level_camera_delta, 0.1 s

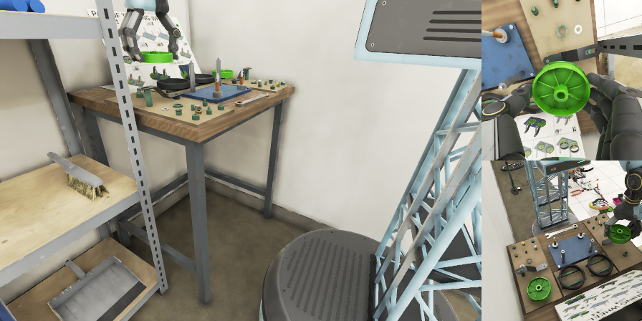R -265 63 779, 0 100 0, -76 0 -65, 100, tips 0 -64 176, 30 53 178, 0 60 178, -30 52 178. Base. Camera 1012, 2 49 87, 100 -3 0

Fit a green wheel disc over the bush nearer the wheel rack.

R545497504500496500485t500514500i500494500m500488500r500493500
